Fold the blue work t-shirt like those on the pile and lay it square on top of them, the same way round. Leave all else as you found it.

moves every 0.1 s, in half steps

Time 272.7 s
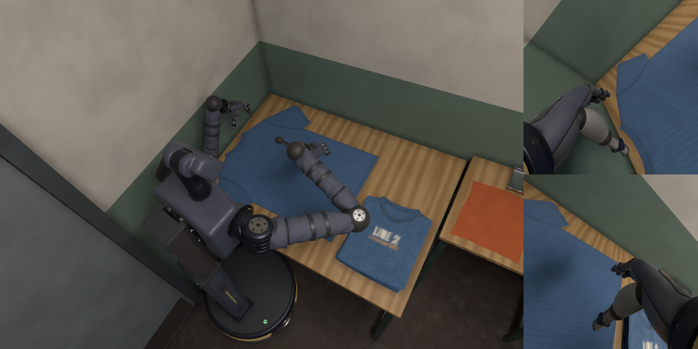C556 R501806462500600500565500576096t515488623i521606624m504606625r487607622l472604602e531779380 L421816540500600500435500424096t515512623i521394624m504394625r487393622l472396602e378833487

hold
R507496488500502500500
R518490473
R529484456500504500500
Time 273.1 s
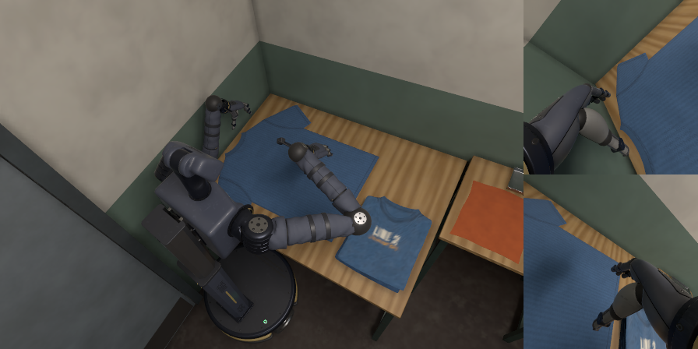C556 R504805458500600500566500575096t515488623i521606624m504606625r487607622l472604602e532779377 L421817540500600500435500424096t515512623i521394624m504394625r487393622l472396602e378833487

R533482447500506500500
R538480442500508500500
R541478437500508500500
R545476432500508500500
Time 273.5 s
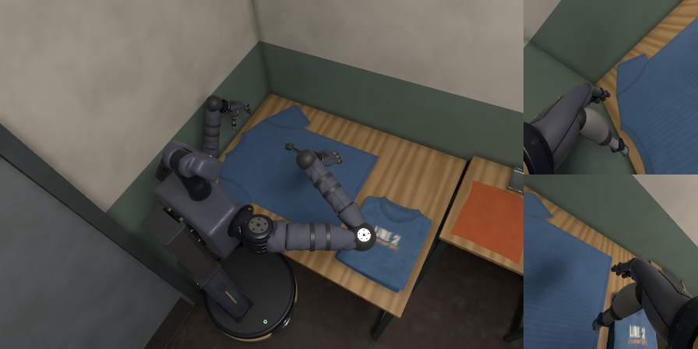C556 R512800446500600500570500571096t515488623i521606624m504606625r487607622l472604602e533776362 L421817540500600500435500424096t515512623i521394624m504394625r487393622l472396602e378833487

R548474427500508500500
R549474422500508500500
R551474420498510500500
R553472420498510500500
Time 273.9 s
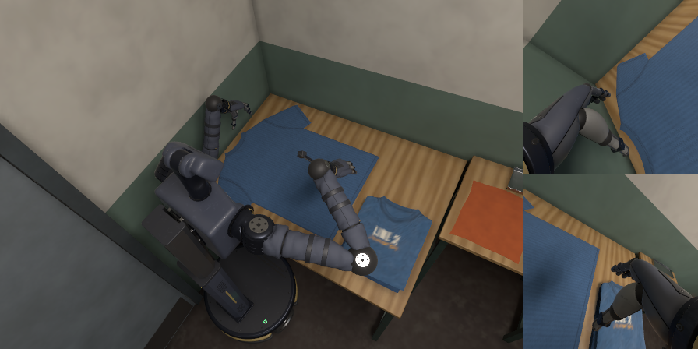C556 R522795431500600500574500567096t515488623i521606624m504606625r487607622l472604602e530772342 L421816540500600500435500424096t515512623i521394624m504394625r487393622l472396602e378833487

R555472419500510500500
R555472419500510500500
R553470420500508500500
R551472420500508500500
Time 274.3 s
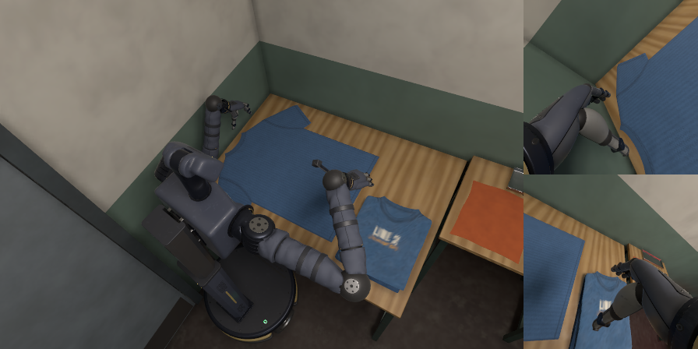C556 R535788412500600500579500562096t515488623i521606624m504606625r487607622l472604602e521767322 L421816540500600500435500424096t515512623i521394624m504394625r487393622l472396602e378833487

R549474422500510500500
R548474427500510500500
R545474432500508500500
R542478436500508500500e465494463
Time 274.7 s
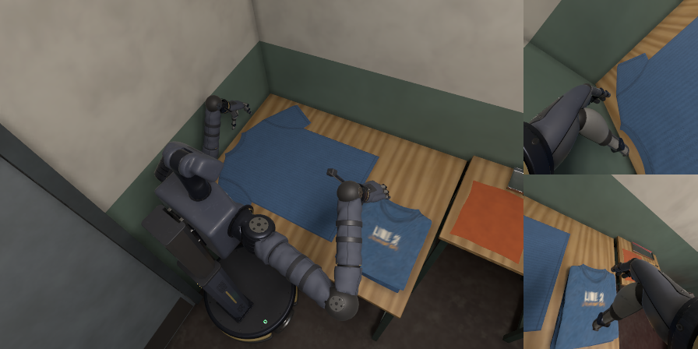C556 R545783396500600501583500556096t515488623i521606624m504606625r487607622l472604602e510762308 L421816540500600500435500424096t515512623i521394624m504394625r487393622l472396602e378833487

R540480441500506498500
R537482446498506499500
R530484454498506500500
R519490469500504500500
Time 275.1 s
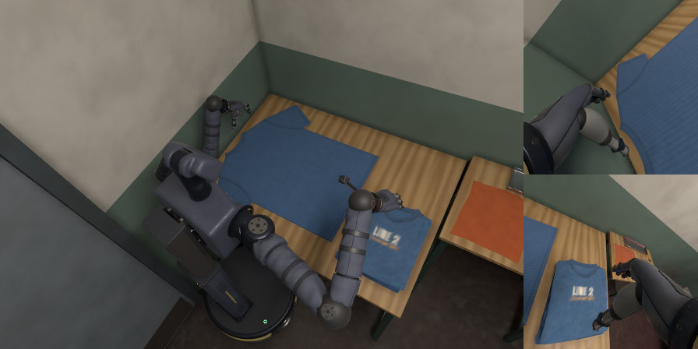C556 R552780387500600500585500553096t515488623i521606624m504606625r487607622l472604602e505761303 L421816540500600500435500424096t515512623i521394624m504394625r487393622l472396602e378833487

R509494486
hold
hold
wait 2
R500502500
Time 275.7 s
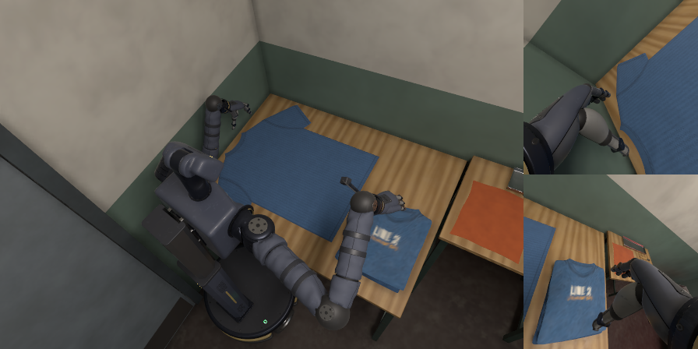C556 R553779385500600500585500552096t515488623i521606624m504606625r487607622l472604602e504761302 L421816540500600500435500424096t515512623i521394624m504394625r487393622l472396602e378833487

Re498490499 Le496496491
Re495480495 L500502500e493492487
Re492474494 Le490490484
Re490472494 Le490488482
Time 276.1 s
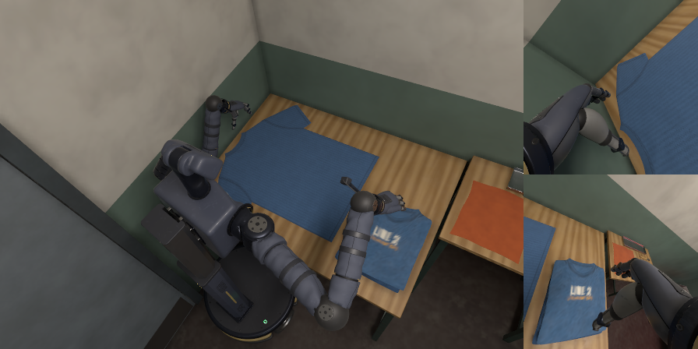C556 R553779385500600500585500552096t515488623i521606624m504606625r487607622l472604602e503758301 L421817540500600500435500424096t515512623i521394624m504394625r487393622l472396602e377831485

Re490468492 Le489484480
Re490464492 Le489484478
Re490460492 Le488480476
Re490456492 Le486478475
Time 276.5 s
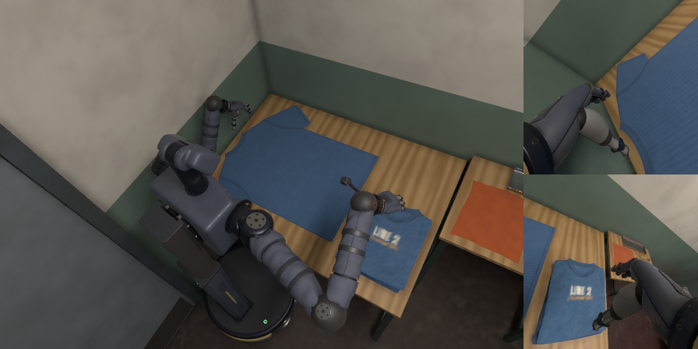C556 R553779385500600500585500552096t515488623i521606624m504606625r487607622l472604602e500750300 L421817540500600500435500424096t515512623i521394624m504394625r487393622l472396602e375827481

Re490454494 Le486476475
Re493456496 Le486476475
Re493456496 Le488474474
Re495456497 Le488472474
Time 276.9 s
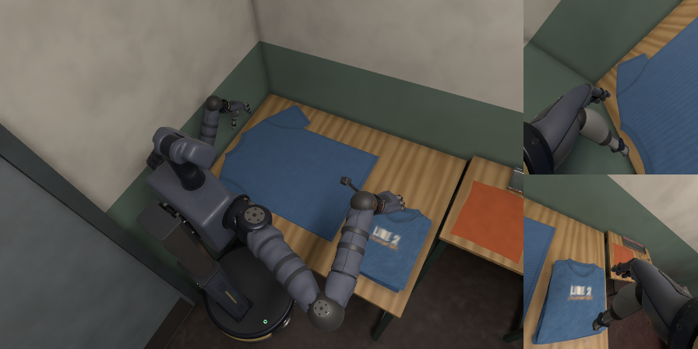C556 R553779385500600500585500552096t515488623i521606624m504606625r487607622l472604602e499741299 L421817540500600500435500424096t515512623i521394624m504394625r487393622l472396602e372822475

Re495454497 Le488470474
Re498454499 Le488470474
Re498454500 Le488468476
Re500456500 Le488468476
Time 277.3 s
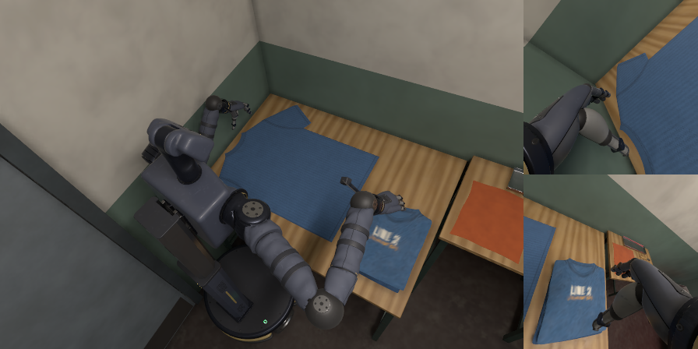C556 R553779385500600500585500552096t515488623i521606624m504606625r487607622l472604602e498731298 L421817540500600500435500424096t515512623i521394624m504394625r487393622l472396602e369815470

Re502456501 Le489466478
Re502456501 Le491466478
Re505460503 Le491468480
Re505466503 Le492472483
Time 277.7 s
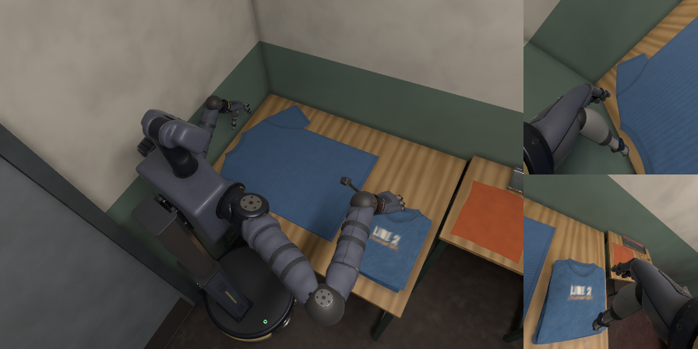C556 R553779385500600500585500552096t515488623i521606624m504606625r487607622l472604602e498722299 L421817540500600500435500424096t515512623i521394624m504394625r487393622l472396602e367808465

Re505474503 L500498500e495478487
R500498500e502480501 Le496482491
Re502484501 Le496486493
hold
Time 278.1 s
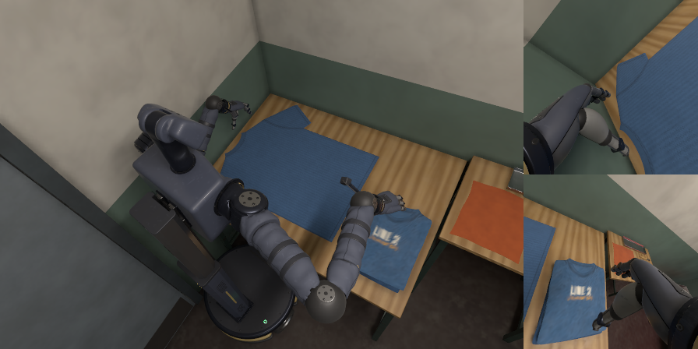C556 R553779385500600500585500552096t515488623i521606624m504606625r487607622l472604602e499717299 L421817540500600500435500424096t515512623i521394624m504394625r487393622l472396602e366804463

R498498500
hold
hold
hold
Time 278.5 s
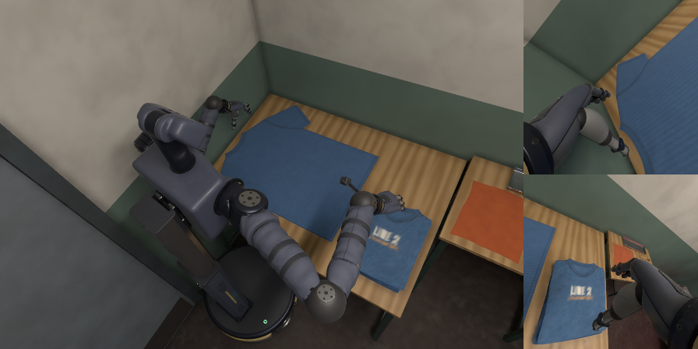C556 R553779385500600500585500552096t515488623i521606624m504606625r487607622l472604602e499717299 L421817540500600500435500424096t515512623i521394624m504394625r487393622l472396602e366804463

R493508504500498500500t500501500i500499500m500499500r500499500l500499500 L494498485500498500500t500499500i500501500m500501500r500501500l500501500e480496492
R485518508500494500500i500499500m500499500r500498500l500498501 L489498470i500501500m500501500r500502500l500501501e458496487
R480524509500492500500t500508502i500495501m500496500r500498500 L484500461500496500500t500492502i500505501m500504500r500502500e451500483
R478526509500492500500t500502501i500498501r500497500l500499501 L484502457500496500500t500498501i500502501r500503500l500502501e463506474
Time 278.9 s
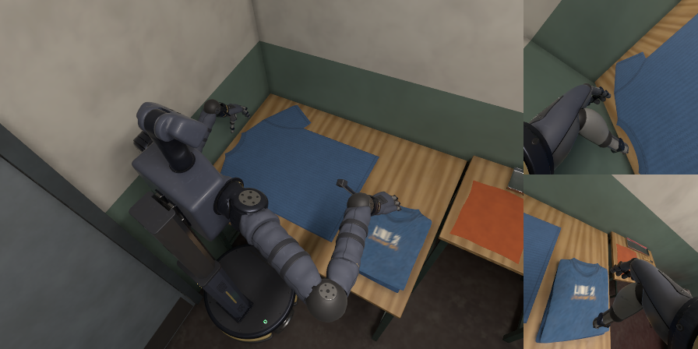C556 R550783386500600500583500556095t515492624i521602625m504604625r488604622l472603603e500716299 L419817534500600500437500423096t515508624i521398625m504396625r488395622l472397603e360803461

R476530512500490500500l500498501 L483504453500494500500e471508464
R474532512500488500500t500501500i500498500m500497500r500497500l500499501 L484504448t500499500i500502500m500502500r500503500e466504461
R474534512500488500500t500506501i500496501m500499500l500498501 L483506444500494500500t500494501i500504501m500501500l500501501e465502457
R472536513500488500500t500503500i500498500m500497500r500497500l500501500 L480506443500494500500t500497500i500502500m500503500r500503500l500499500e461500458
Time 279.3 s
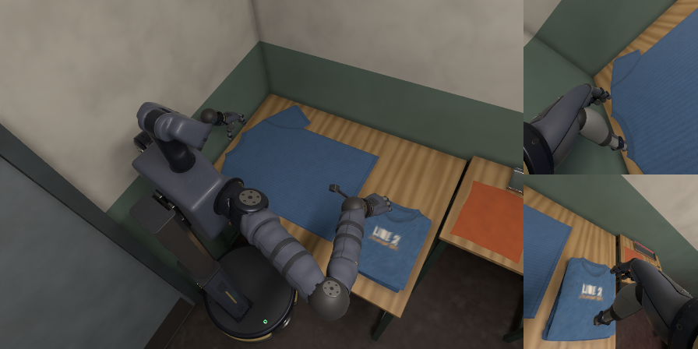C556 R544790389500600500578500563089t515496625i521600626m504601625r488601622l472601604e501716300 L415818522500600501440500420090t515504625i521400626m504399625r488399622l472399604e352804452

R471540515500488500500t500505501i500498500r500497500l500498501 L479510439498494500500t500495501i500502500m500502500r500503500l500503501e462500452
R469542516500488500500t500513502i500493501m500495500r500496500l500496502 L479510439498494500500t500488502i500507501m500505500r500504500l500504502e456494453
R471544515500488500500t500501500i500499500m500499500 L479512437500492500500t500499500i500501500m500501500e458492446
R471544515500486500500t500509500i500496500m500497500r500496500l500497501 L478512435500492500500t500491501i500504501m500503501r500504500l500503502e454488445
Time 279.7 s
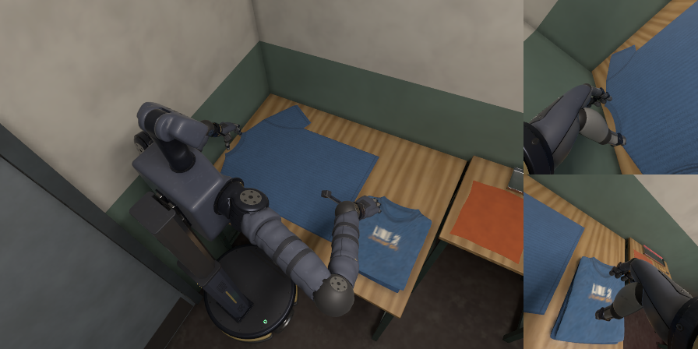C556 R538800392500600500572500570079t515502626i521596626m504597625r488597622l472596607e504718303 L411820509500600501444500417080t515498626i521404626m504402625r488403622l472402606e343804441

R469546516500486500500t500494498i500501499m500497500 L476514434500494500500t500505498i500499499m500503500l500499499e450484446
R468546514500486500500t500498499i500498499m500495500r500496500l500498501 L474516434500494500500t500502499i500501499m500505500r500504500l501502501e452480444
R501480498500504500500t500498499i500498499m500496500r500497500 L497496513500500498500t500503499i500500499m500504500l501503501
Rt500512500i500494501m500497500 Li500501500m500501500
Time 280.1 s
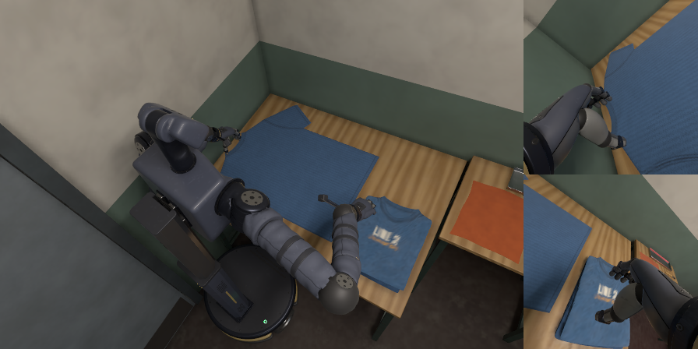C556 R537802393500600500570500571075t515502625i521592625m504592625r488592622l473592608e506719305 L411820505500600500445500416078t515499625i521406625m504407626r488407621l473406607e340802437

Rt501529498i500486501m500492500 Lt500484500i500508501m500504500
Rt503542492i499478499m500487499 Lt501468498i500516501m500508500
R495498505500500498500i499481498 Lt502459493i499521499m500512499
R495496505t501516495 L495502505i499518498m500510499e507502494
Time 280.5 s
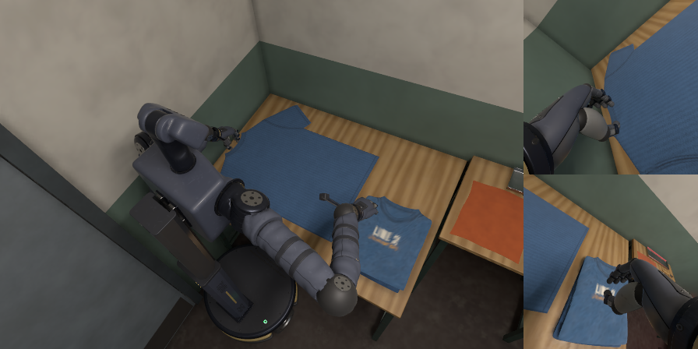C556 R537802392500600500570500571020t517541619i520572625m504581624r488592622l472593608e505719304 L411820505500600500445500416036t516470623i521422626m504415625r488407622l473406607e340803437

Rt500502501i500497500m500499500 Lt501486495i500510498m500505499e515504486
Rt499497502 Lt500498499e521506483
Rt500498501 Lt500502501i501500500e519504485
L503498497i500499500
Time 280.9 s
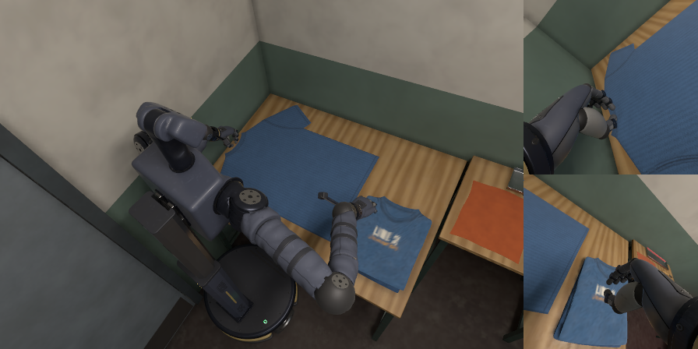C556 R537801393501600500570500571017t517542619i520569625m504580624r488592622l472593608e505719304 L410820506501600500445500416017t517457619i521431624m504420624r488407622l473406607e344804434

Rt500501500
hold
hold
Rt498473505i501509501m500498501r500486500l499490502 Lt498527505i500491501m500501501r500514500l499510502
